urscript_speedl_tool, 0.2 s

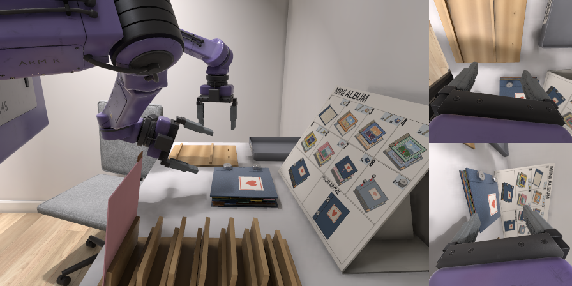R -36 230 670, 91 38 15, 37 -93 6, 94. L 7 211 875, -1 100 0, 97 1 -23, 94. Base. Camera 348, 0 30 95, 100 0 0

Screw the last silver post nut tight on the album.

halt
